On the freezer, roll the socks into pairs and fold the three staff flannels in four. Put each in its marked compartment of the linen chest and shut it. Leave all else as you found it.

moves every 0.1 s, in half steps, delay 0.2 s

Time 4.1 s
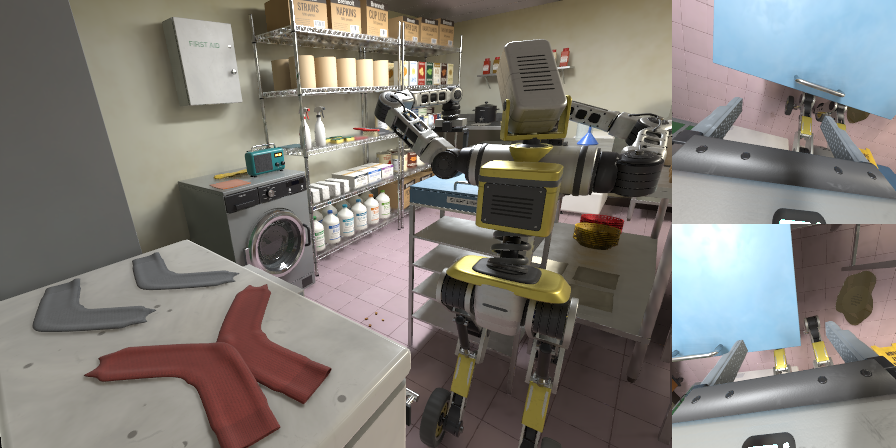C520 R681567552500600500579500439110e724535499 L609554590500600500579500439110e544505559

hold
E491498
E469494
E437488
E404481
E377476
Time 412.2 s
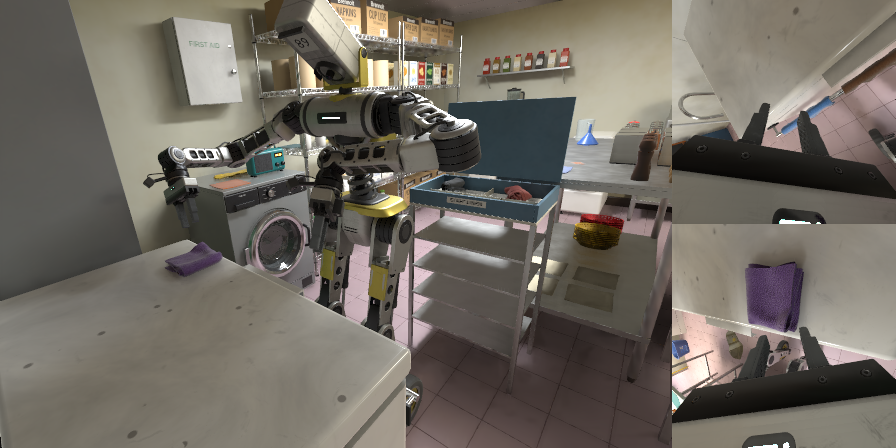C520 R383578488526587457418543538043e398540577 L482576423477582447509556582040e554521413

R503500500498496504500 L499500501500502500500
R506500500497494508500 L498500504499504499500
R513500499498488515500 L498502507497508500500
R517502498497484524504 L495504510496512501504
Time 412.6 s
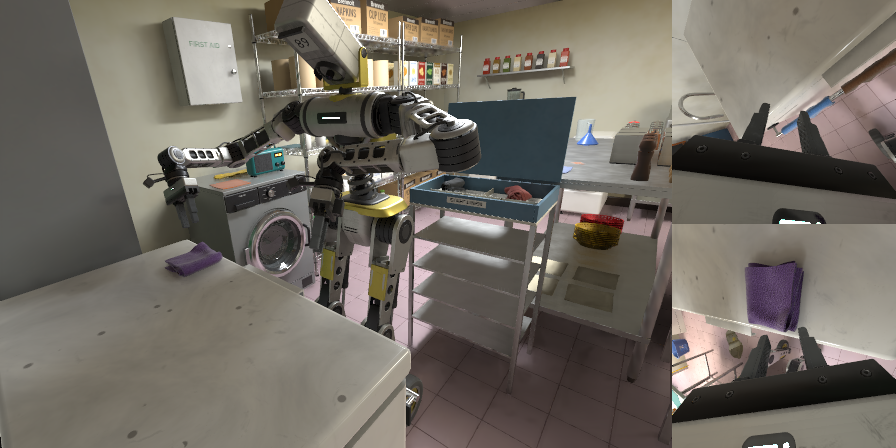C520 R383578488526587458417543537040e398540577 L482576423477582447510556582040e554521413

R521502497497482527500 L495506510496514501500
R526504499498480528500 L494508511496514498500
R527504497498480528500 L494510511496512498500
R529502496497480527500 L492512512496514498500
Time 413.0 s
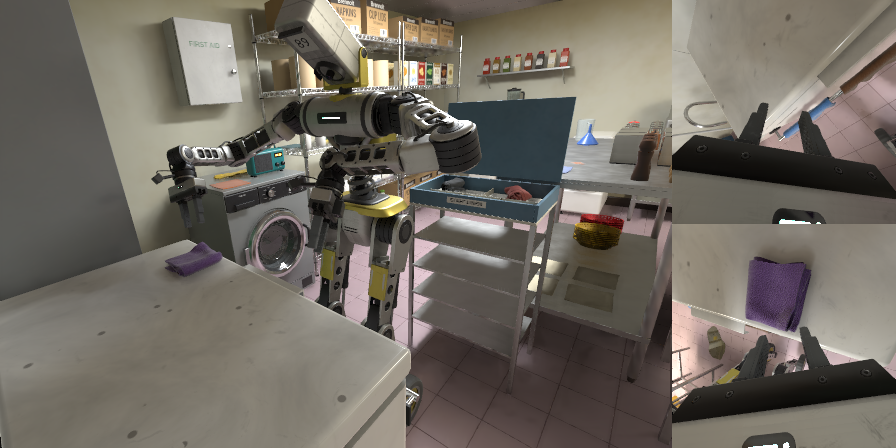C520 R387579487517589458408530527044e398539579 L481577425472580447516558580044e554522413

R530502495497482527500 L492512512494514500500
R530504495497482527500 L495514512496514501503
R531504496497480527500 L496516514497514500500
R533504495497480527500 L495516515496514498497
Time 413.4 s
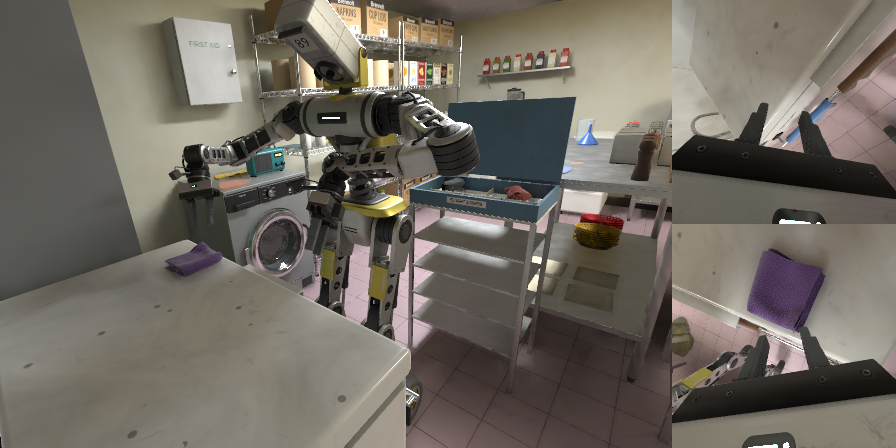C520 R393579487504591458401510512044e398539581 L479580428468579447525561575044e553523413

R533506495497482527500 L495518515496514498500
R534508494497482527500 L496520514494512500500
R537506494497480527500 L498520515496512501500
R537504494497480527500 L496522517497514500500
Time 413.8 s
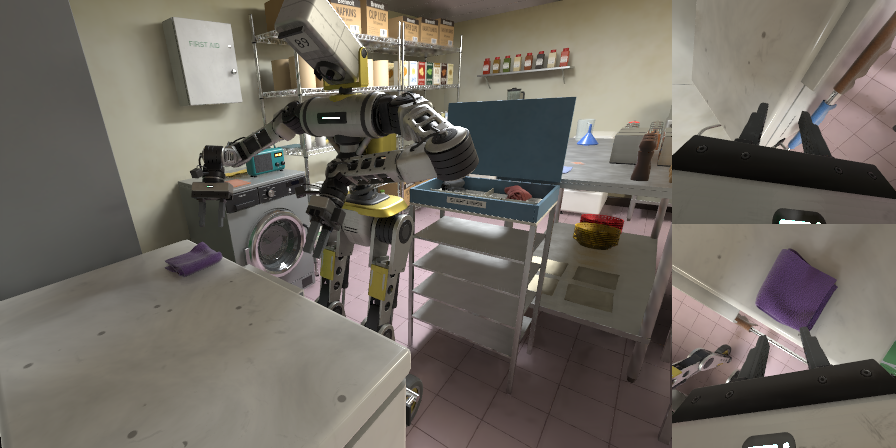C520 R400580485491589456401489498044e399540581 L478583431463577449533563571044e553525414

R540506494497480527500 L496522517496514498500
R540508494497480527500 L495524515494514500500
R539508495497482527500 L493524517496512501500
R541510495500482527500 L496524517496510498500
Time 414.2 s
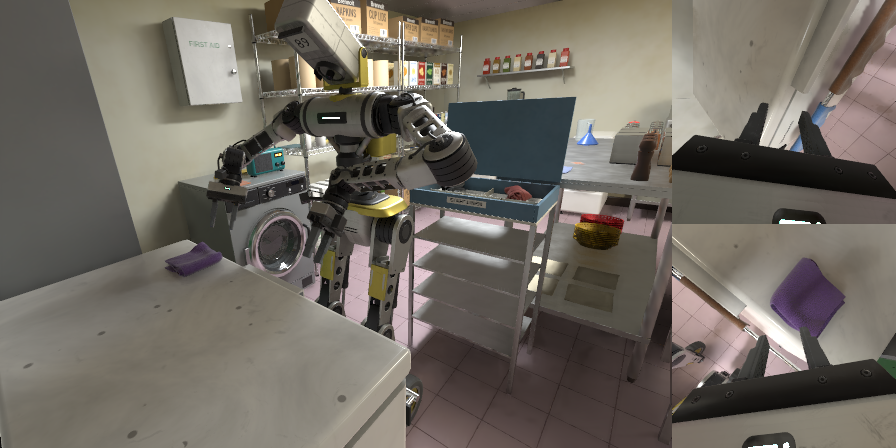C520 R408581484480585452406469484044e400543580 L478588434458576450540565565044e552528414

R547520496503482527500 L499528520496508498500e483514502
R553530493507484526500 L500532521494506500500
R560540495507484526500 L500536521496504501500
R564548497507484526500 L500542524497504500500
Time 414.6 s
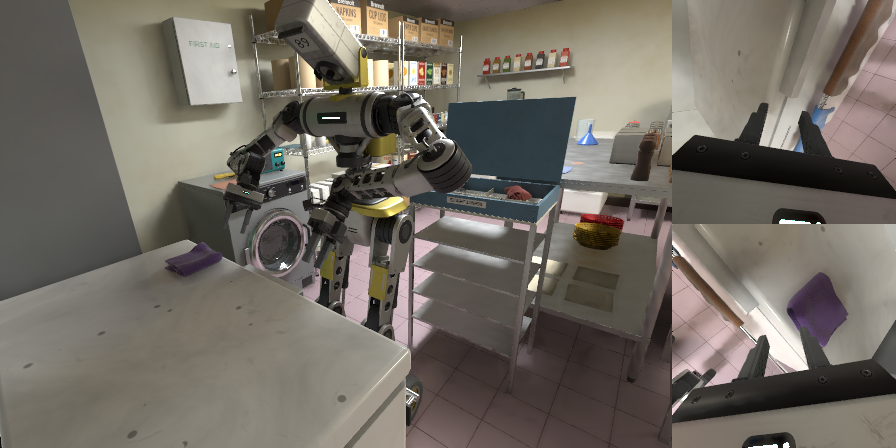C520 R417584483470580448418451472044e403549576 L477593438454574451545567559044e549532415

R564558497508484527500 L500546524496504498500
R560564495508484527500e535544461 L499548523494504500500
R553566493508484525500 L497552521
R542566490508486525500 L498554518497502500500
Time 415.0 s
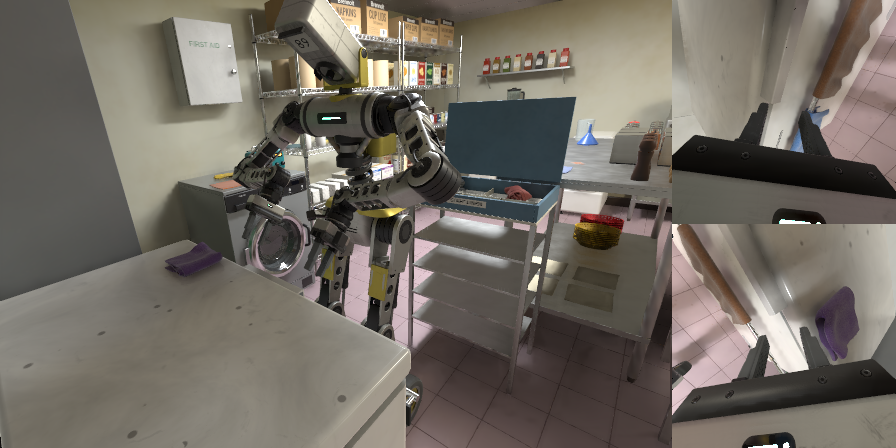C520 R430595482461576449433438459044e409560568 L477602443453573450547569555044e545539417

R531566486506490519500 L495556512496502498500e479528516
R521566484502492511500 L495556507e479524516
R514568485501496504500 L494556505500502500500
R511572488 L496560504
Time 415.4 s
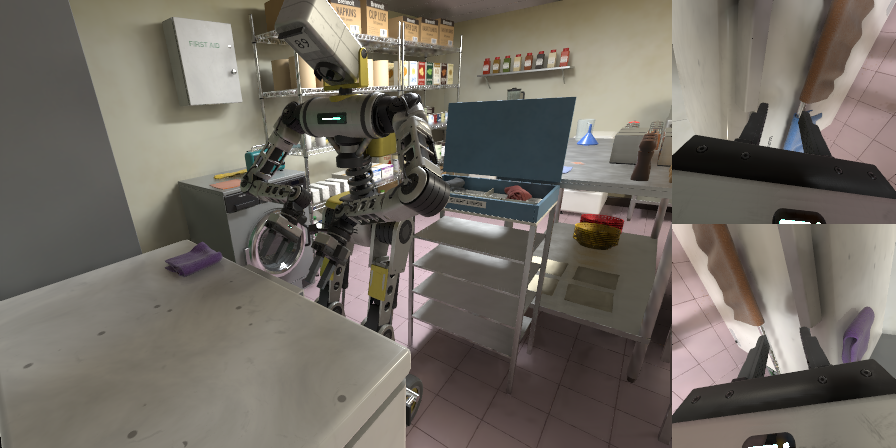C520 R440609480453572449449430449044e417567561 L476614447452571448548570552044e541546421

R509576489 L496562501
R507576493 L493558501
R506558498 L494544500
R501536499e506504492 L497528500e488508508
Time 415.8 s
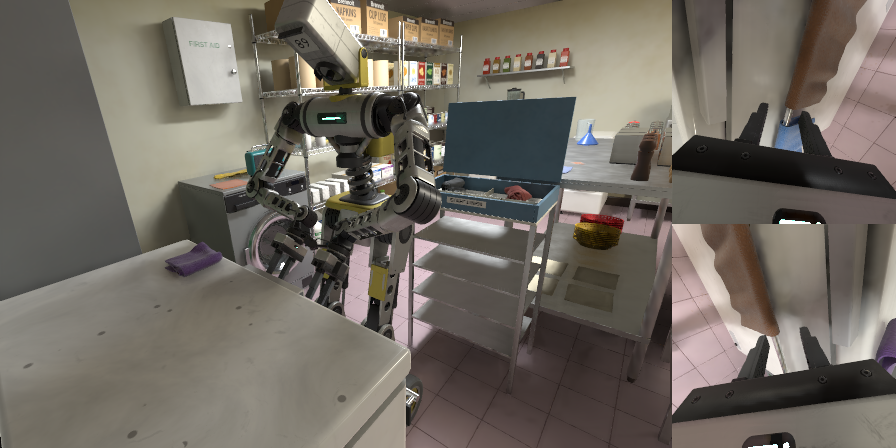C520 R442625476452571448452429448044e422571558 L475627447452571448548571552044e539552426

R500518500 L499512499e491502502
hold
L500500500
hold
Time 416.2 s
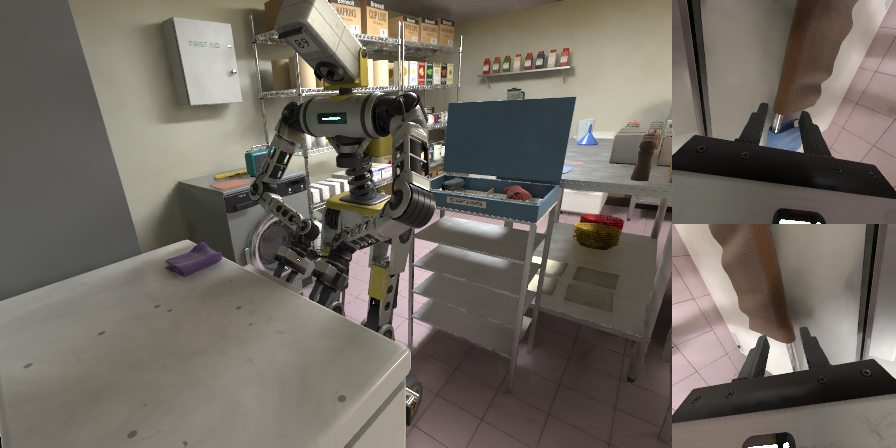C520 R443634476452571448452429448044e425573557 L474634447452571448548571552044e537555428

hold
R496502498 L499502499
R495506497 L496506496
R491514492 L491512492
R488518487 L488516489
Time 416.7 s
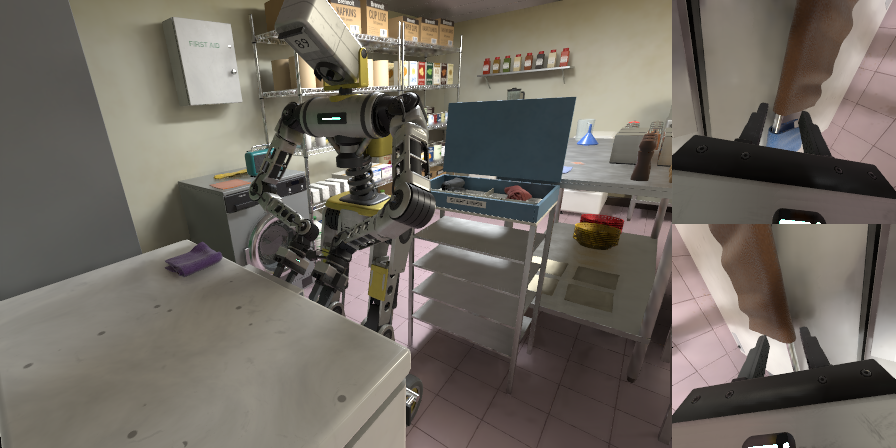C520 R442634476452571448452430448044e425573557 L474634447452571449548570552044e537555428

R484520485501500501500 L487518488
R484518485 L487520485
R485518486 L487520485
R487520485 L487520488
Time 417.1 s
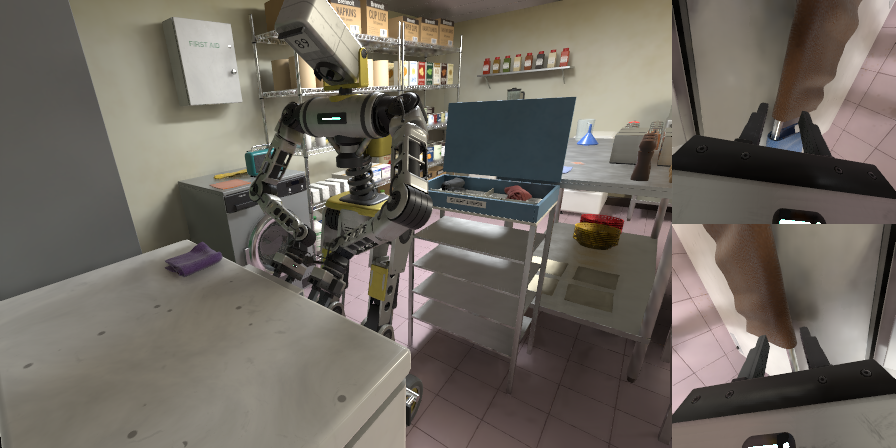C520 R439638473452571449452430448044e425573555 L471638444452571449548571552044e535556429

R487520485 L485520486
R487520485 L487520485
R491514490 L489514488
R495508494 L495508494
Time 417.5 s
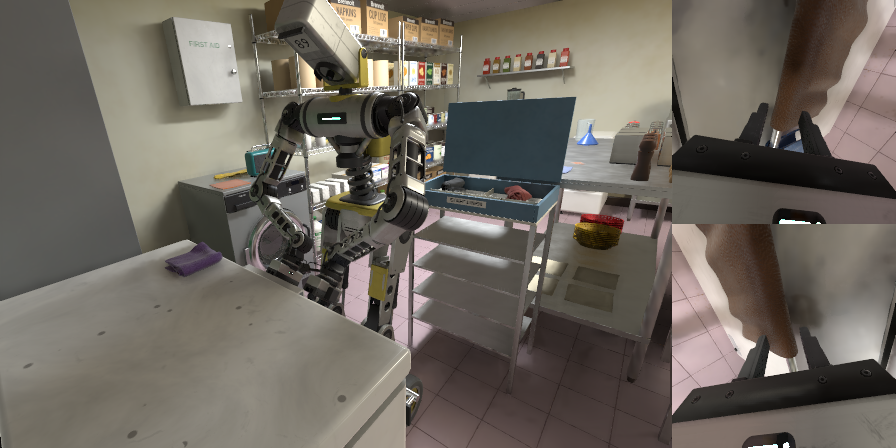C520 R436642470452571449452430448044e426573553 L468642441452571448548571552044e534557430

L497504497
R500502500
hold
hold
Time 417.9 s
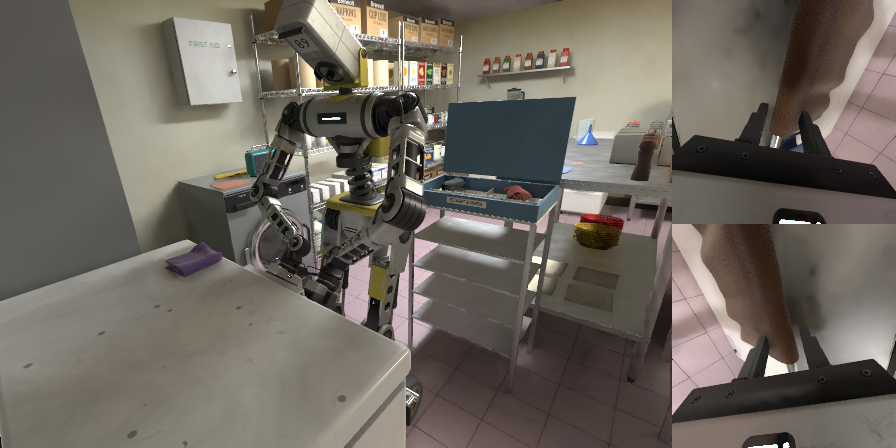C520 R435644469452571449452430448044e427573552 L467644440452571449548570552044e533558431

hold
R500500500500500500496 L500500500500500500496
hold
R500500500500500500496 L500500500500500500496
R500500500500500500496
R500500500500500500496 L500500500500500500496
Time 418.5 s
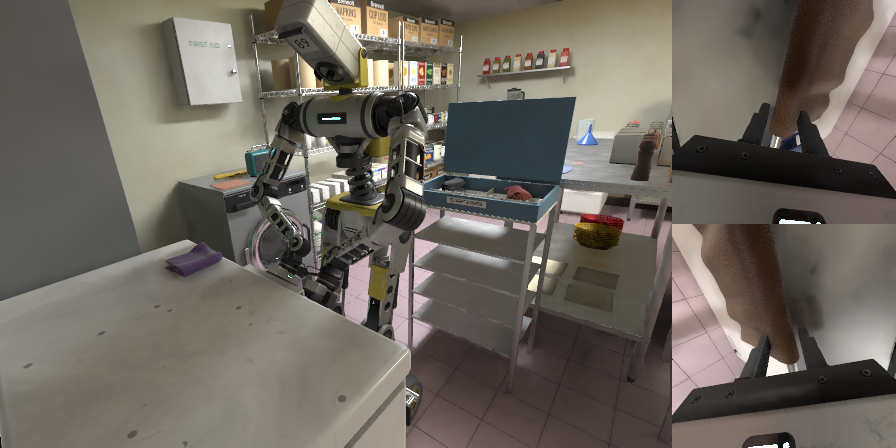C520 R435644469452571449452430448040e427573552 L467644440452571449548570552040e533558431

R500500500500500500496
R500500500500500500496 L500500500500500500496
R500500500500500500496
hold
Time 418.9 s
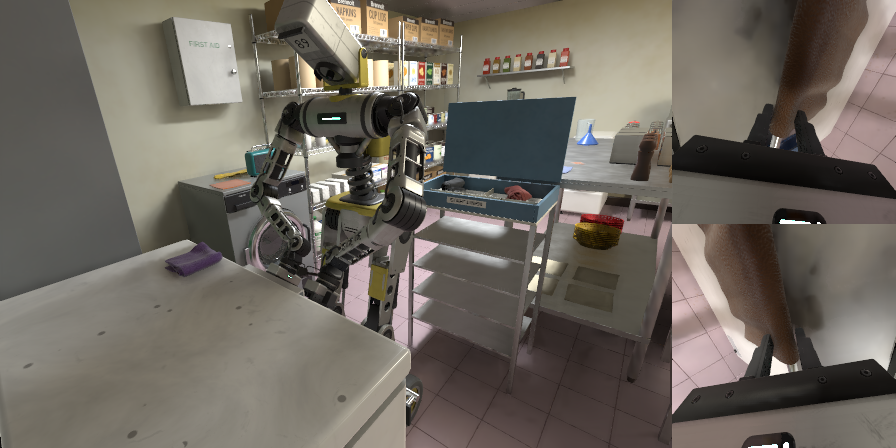C520 R435644469452571449452430448032e427573552 L467644440452571449548570552032e533558431

hold
R500500500500500500496 L500500500500500500496
hold
R500500500500500500496 L500500500500500500496
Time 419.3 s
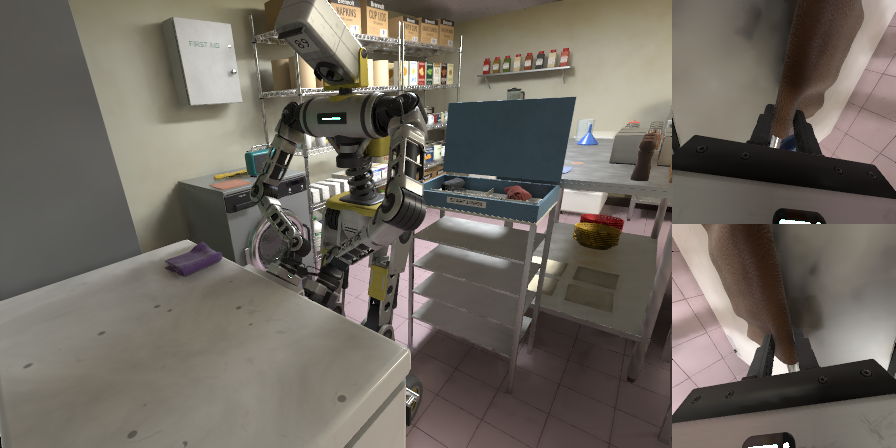C520 R435644469452571449452430448028e427573552 L467644440452571449548570552028e533558431

hold
R500500500500500500496 L500500500500500500496
hold
R501500501500500500496 L500500500500500500496
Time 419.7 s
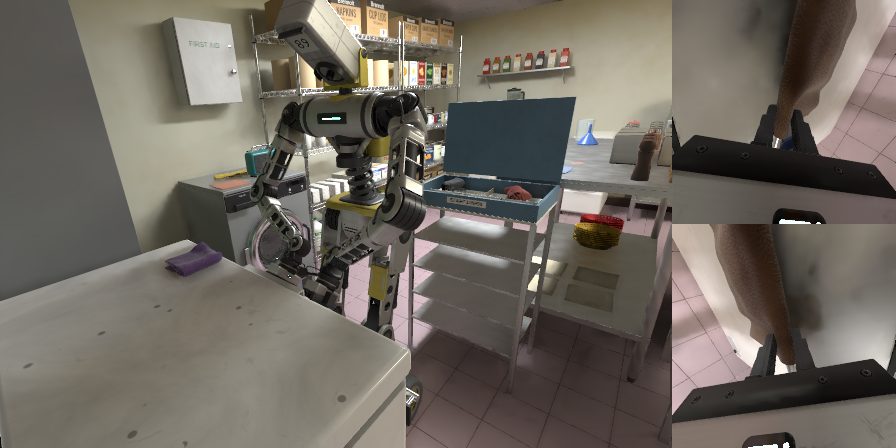C520 R435644469452571449452429448023e427573551 L467644440452571449548570552022e533558431

hold
hold
hold
hold
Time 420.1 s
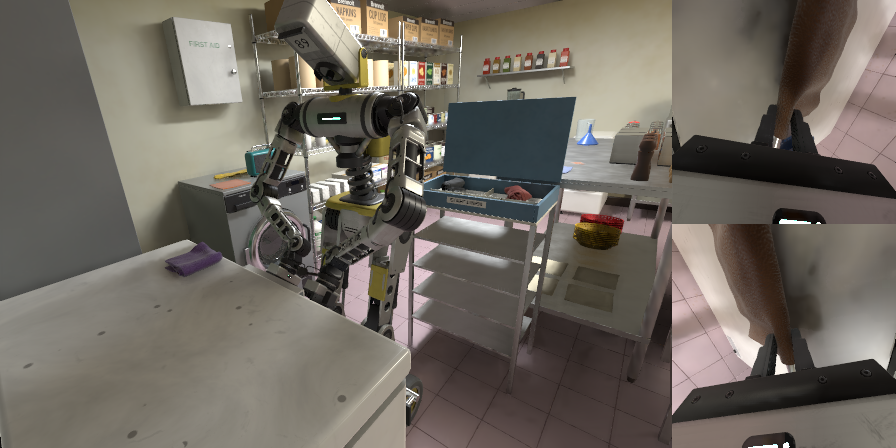C520 R435644469452571448452429448022e427574552 L467644440452571449548571552021e533558431

hold
hold
R503498503 L503498500
R504496504 L504496502
